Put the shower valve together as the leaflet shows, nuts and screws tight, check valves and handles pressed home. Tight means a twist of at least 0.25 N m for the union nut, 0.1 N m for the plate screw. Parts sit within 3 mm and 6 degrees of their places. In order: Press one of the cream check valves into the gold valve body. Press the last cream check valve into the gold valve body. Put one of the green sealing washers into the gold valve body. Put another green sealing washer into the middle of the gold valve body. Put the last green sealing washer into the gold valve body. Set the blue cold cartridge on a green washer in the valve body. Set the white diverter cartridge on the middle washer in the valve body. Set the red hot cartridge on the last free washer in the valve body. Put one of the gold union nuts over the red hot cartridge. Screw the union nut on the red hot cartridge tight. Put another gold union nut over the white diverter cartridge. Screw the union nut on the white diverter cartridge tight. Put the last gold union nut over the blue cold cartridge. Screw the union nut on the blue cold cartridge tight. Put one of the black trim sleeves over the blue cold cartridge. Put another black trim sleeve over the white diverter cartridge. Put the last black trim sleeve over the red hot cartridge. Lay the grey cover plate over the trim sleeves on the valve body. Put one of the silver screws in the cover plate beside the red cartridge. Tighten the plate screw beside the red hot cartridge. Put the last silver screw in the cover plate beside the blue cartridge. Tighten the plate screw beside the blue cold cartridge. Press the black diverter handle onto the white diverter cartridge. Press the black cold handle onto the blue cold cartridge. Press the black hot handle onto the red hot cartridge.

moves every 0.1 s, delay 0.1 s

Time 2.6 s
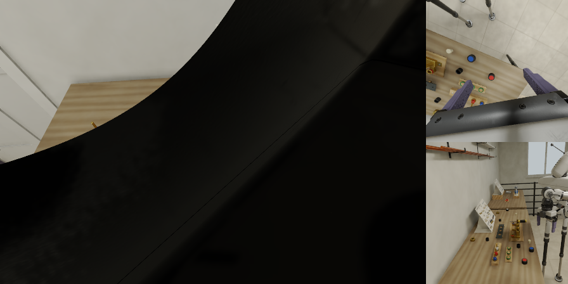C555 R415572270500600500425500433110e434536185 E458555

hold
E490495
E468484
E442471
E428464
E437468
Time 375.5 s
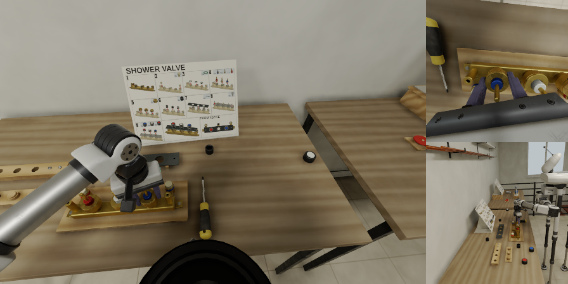C547 R454625312500600500408500461045e409574234 E494547

R500500500500515500500
R500500500500517500500
R500500500500516500500
R500500500500516500500
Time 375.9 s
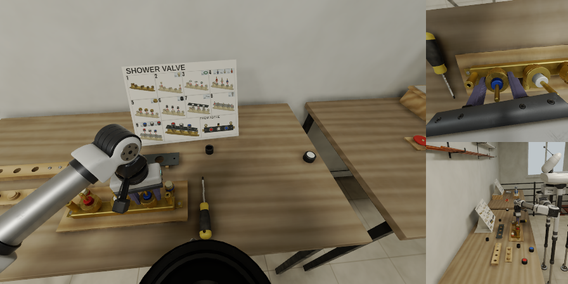C547 R454625312500600500402500480045e409575234 E494547

R500500500500517500500
R500500500500517500500
R500500500500517500500
R500500500500513500500
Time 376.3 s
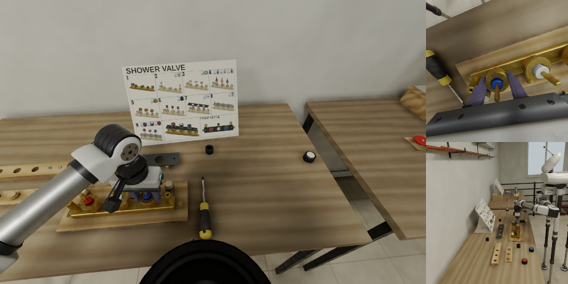C547 R454625312500600500400500500045e409575234 E494547

hold
hold
hold
R500500500500500500523
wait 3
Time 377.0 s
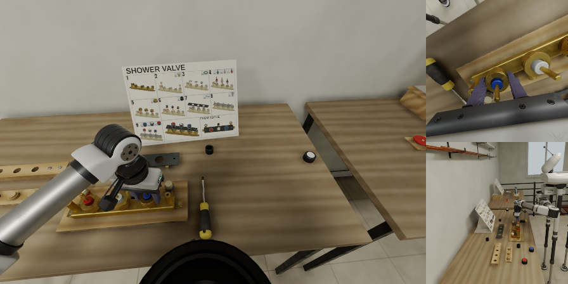C547 R454625312500600500401500512045e409576234 E494547

hold
hold
hold
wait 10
R500500500500493500500
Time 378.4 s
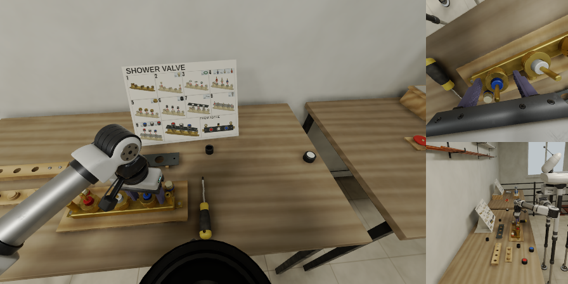C547 R454625312500600500401500512068e409576234 E494547

R500500500500481500500
R500500500500471500500
R500500500500467500500
R500500500500466500500
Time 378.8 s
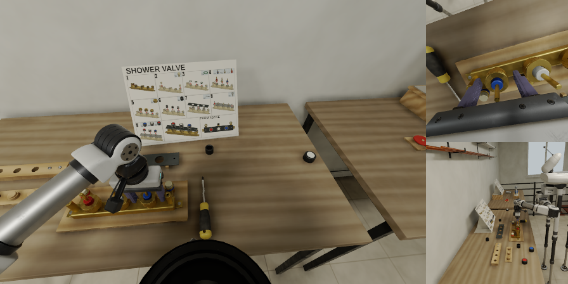C547 R454625312500600500400500495068e409575234 E494547

R500500500500467500500
R500500500500467500500
R500500500500467500500
R500500500500467500500
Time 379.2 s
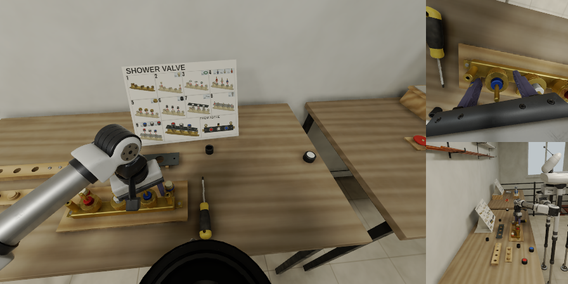C547 R454625312500600500416500446068e409572234 E494547

R500500500500467500500
R501500500500467500500
R501500500500467500500
R500500500500467500500
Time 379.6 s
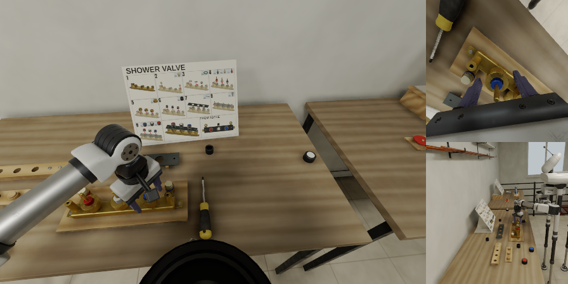C547 R454625312500600500449500414068e410570234 E494547

R500500500500467500500
R500500500500467500500
R500500500500467500500
R499500500500466500500
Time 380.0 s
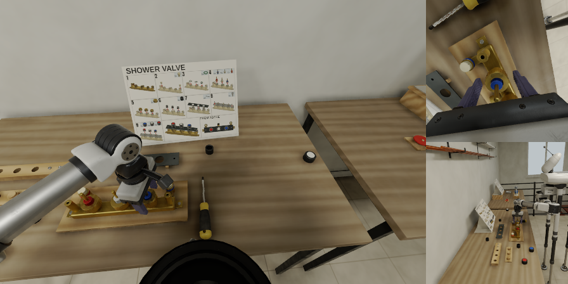C547 R455625312500600500493500400068e410567233 E494547

R499500500501466500500
R500500500501467500500
R500500500500467500500
R500500500500467499500
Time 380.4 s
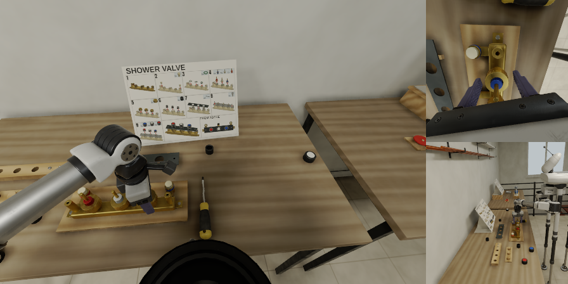C547 R454625312500600500534500406068e410564233 E494547

R500500500500467499500
R500500500500467500500
R500499500500467500500
R501500500500467500500
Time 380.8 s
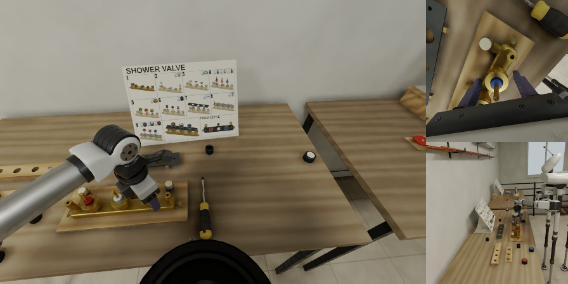C547 R454625312500600500576500435068e411561232 E494547

R500500500500467500500
R500500500500467500500
R500500500500474500500
R500500500500486500500
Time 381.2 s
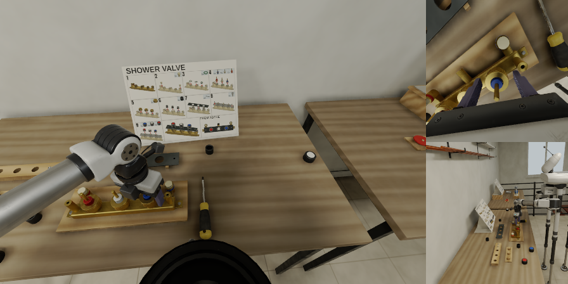C547 R454625312500600500597500476068e412557232 E494547

R500500500
hold
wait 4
R501500500500500500460
R501500500500500500460
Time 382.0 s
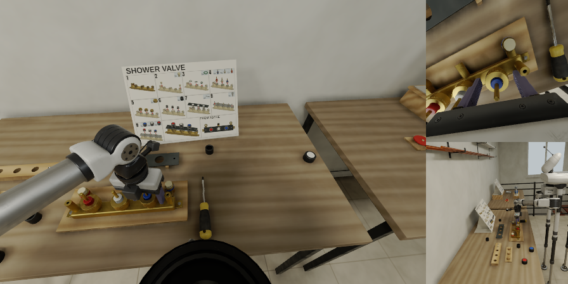C547 R454625312500600500599500488068e412556232 E494547

R500500500500500500460
hold
R500500500500500500460
R501500500500500500490
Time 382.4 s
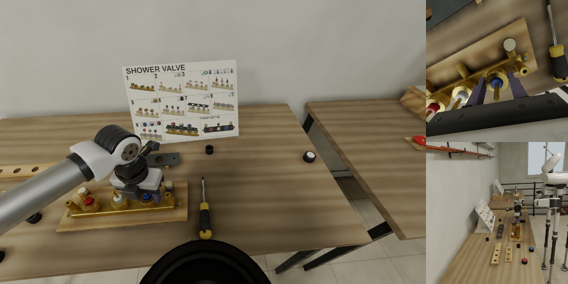C547 R454625312500600500599500488046e412556232 E494547

R501500500500500500490
R500500500500500500490
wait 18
R500500500500509500500
R500500500500525500500
R500500500500538500500
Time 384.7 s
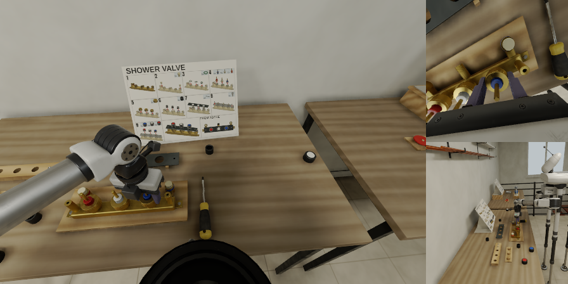C547 R454625312500600500598500480045e412556232 E494547

R501500500500542500500
R501500500500543500500
R501500500500543500500
R500500500500543500500
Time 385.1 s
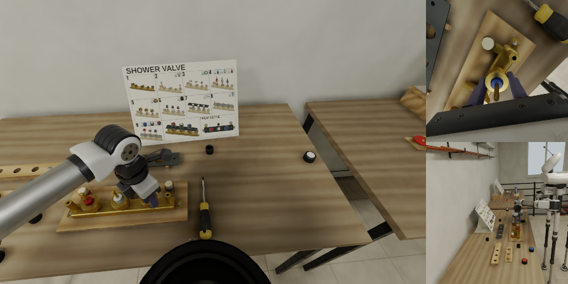C547 R454625312500600500571500429045e411560232 E494547

R499500500500543500500
R500500500500543500500
R500500500500543500500
R500500500500543500500
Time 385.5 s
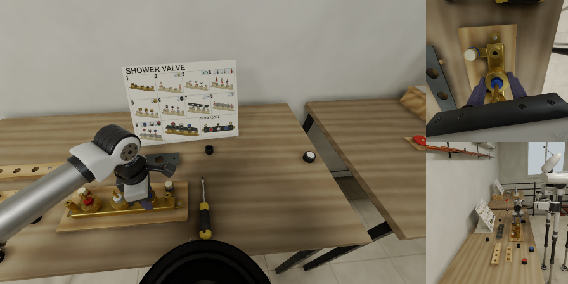C547 R454625312500600500519500402045e410564233 E494547

R500500500500543500500
R500500500500543500500
R500500500500543500500
R500500500500543500500
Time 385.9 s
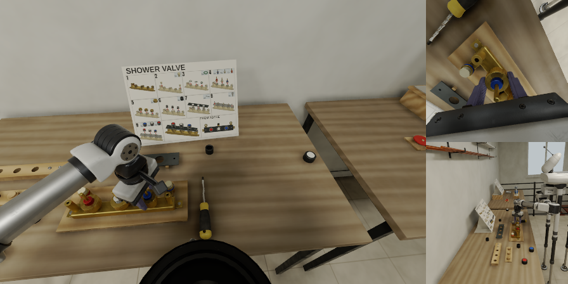C547 R454625312500600500467500406045e410567233 E494547

R500500500500542500500
R500500500500542500500
R500500500500543500500
R500500500500543500500
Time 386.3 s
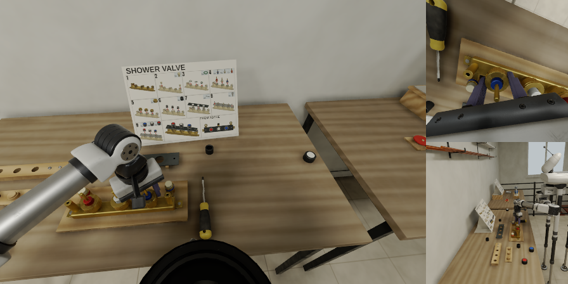C547 R454625312500600500416500446045e409571234 E494547

R500500500500543500500
R500500500500543500500
R500500500500534500500
R500500500500518500500
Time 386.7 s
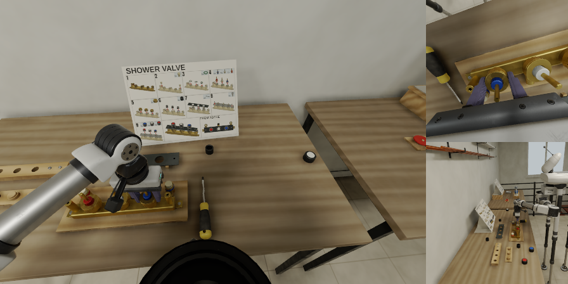C547 R454625312500600500400500503045e409573234 E494547

hold
hold
R500500500500500500523
hold
hold
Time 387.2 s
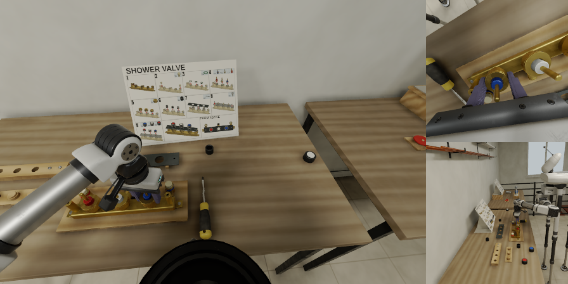C547 R454625312500600500401500512045e409574234 E494547

hold
hold
hold
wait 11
R500500500500493500500
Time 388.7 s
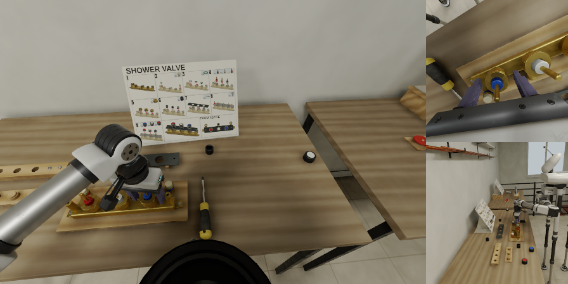C547 R454625312500600500401500512068e409574234 E494547

R500500500500481500500
R500500500500471500500
R500500500500467500500
R500500500500466500500
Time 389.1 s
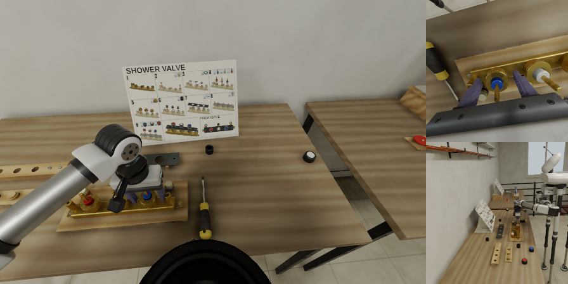C547 R454625312500600500401500490068e409573234 E494547

R500500500500467500500
R500500499500467500500
R500500499500467500500
R500500500500467500500
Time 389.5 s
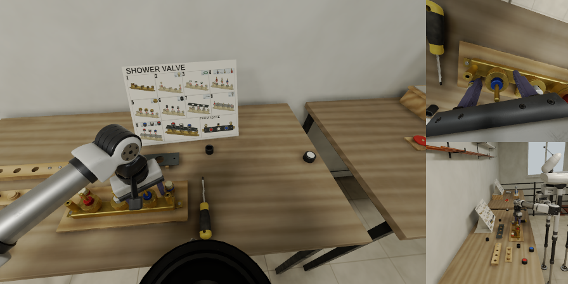C547 R454625312500600500416500446068e410570234 E494547

R500500500500467500500
R500500500500467500500
R500500500500467500500
R500500500500467500500
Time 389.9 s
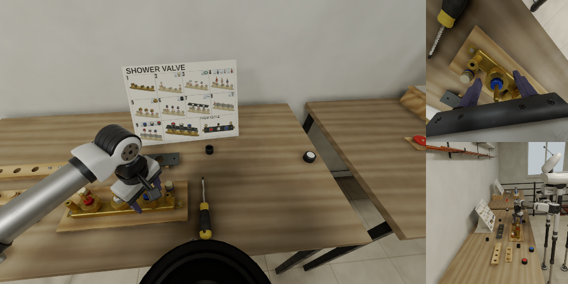C547 R454625312500600500454500411068e410568233 E494547

R500500500500467500500
R500500500500467500500
R501500500500466500500
R500500500500466500500
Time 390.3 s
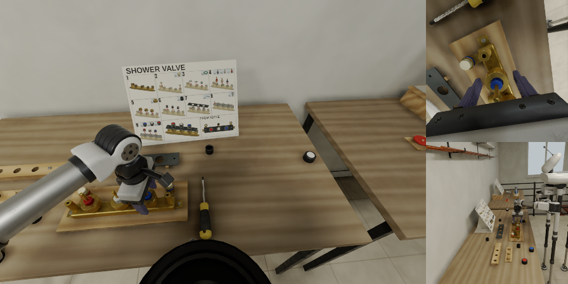C547 R454625312500600500499500400068e410565233 E494547

R500500500501467500500
R500500500501467500500
R500500500500467500500
R500500500500467499500
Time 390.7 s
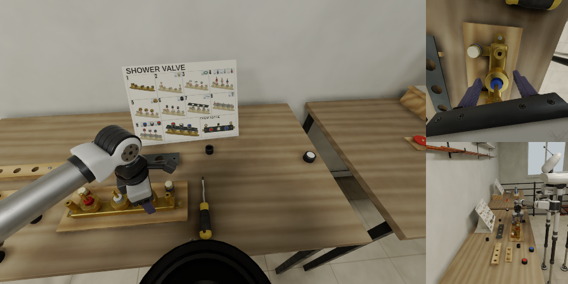C547 R454625312500600500544500410068e411562233 E494547

R500500500500467499500
R500500500500467500500
R500500500500467500500
R500500501500467500500
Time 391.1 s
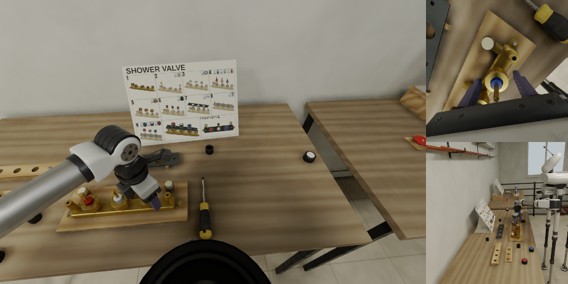C547 R454625312500600500580500440068e412559232 E494547

R500499500500467500500
R500499500500467500500
R500500500500474500500
R500500500500486500500
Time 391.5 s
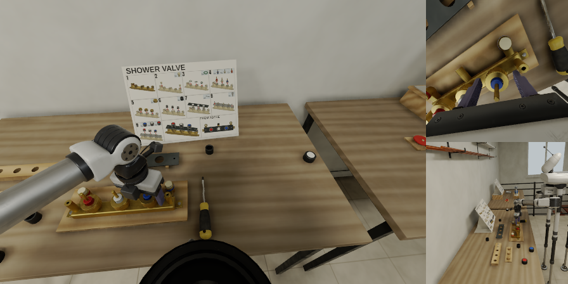C547 R454625312500600500598500481068e412555232 E494547

hold
hold
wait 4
R500500501500500500460
R500500501500500500460
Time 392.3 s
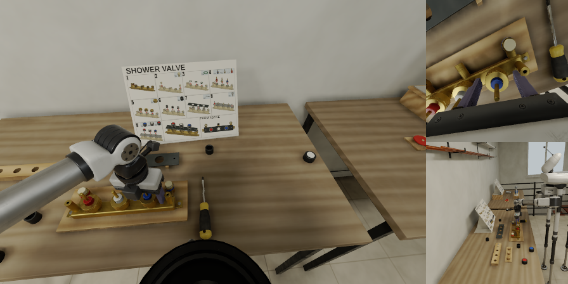C547 R454625312500600500599500488068e413554232 E494547

R499500500500500500460
R499500499500500500460
R500500500500500500460
R500500500500500500490
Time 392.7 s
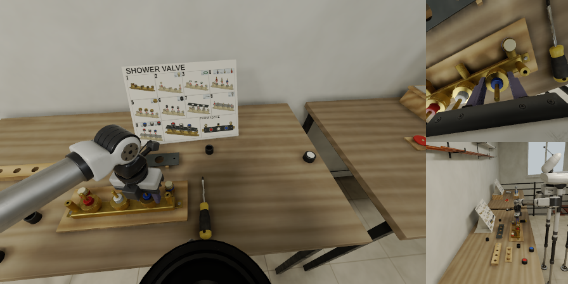C547 R454625312500600500599500488045e413554232 E494547

R500500500500500500490
R500500500500500500490
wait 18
R500500500500509500500
R500500500500525500500
R500500500500537500500
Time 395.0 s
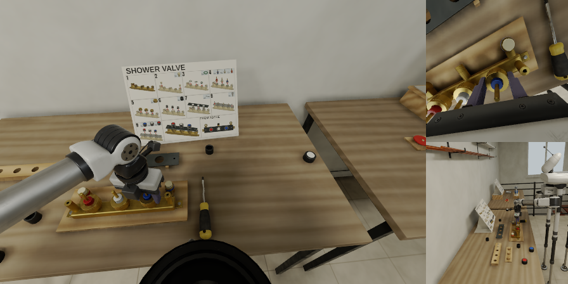C547 R454625312500600500598500480045e413554232 E494547

R500500500500542500500
R500500500500543500500
R500500500500543500500
R500500500500543500500
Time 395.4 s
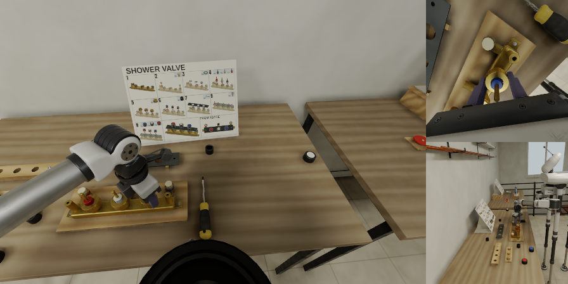C547 R454625312501600500576500435045e412558232 E494547

R500500500500543500500
R500500500500543500500
R500500500500543500500
R500500500500543500500
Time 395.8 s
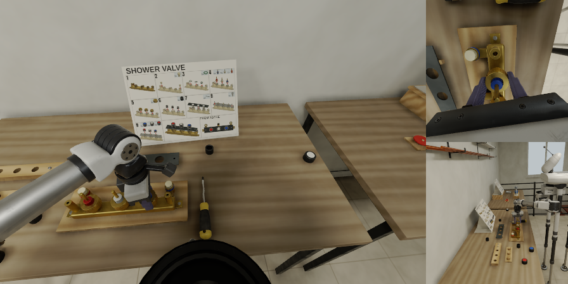C547 R454625312501600500519500402045e411562233 E494547

R500500500500543500500
R500500500500543500500
R500500500500543500500
R500500500500543500500
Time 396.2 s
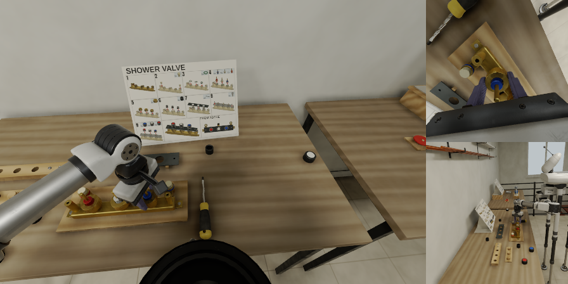C547 R454625312500600499460500408045e410566233 E494547

R500500500500543500500
R500500500500543500500
R500500500500543500500
R500500500500543500500
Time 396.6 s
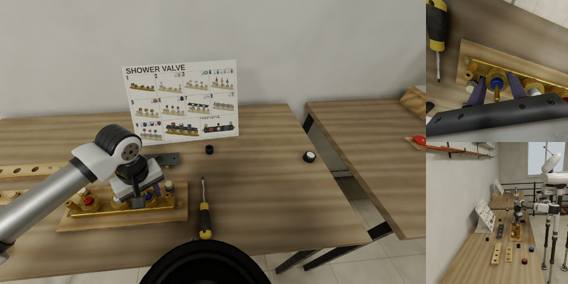C547 R454625312500600499415500447045e410569234 E494547

R500500500500543500500
R500500500500543500500
R500500500500534500500
R500500500500518500500
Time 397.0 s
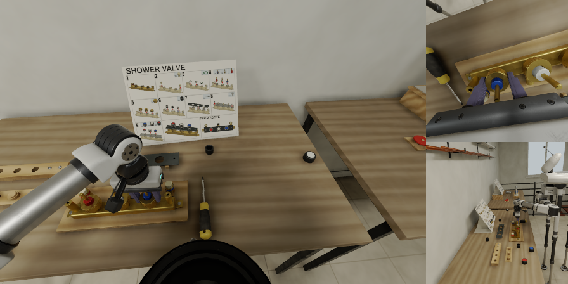C547 R454625312500600500400500503045e409572234 E494547

hold
hold
R500500500500500500523
hold
hold
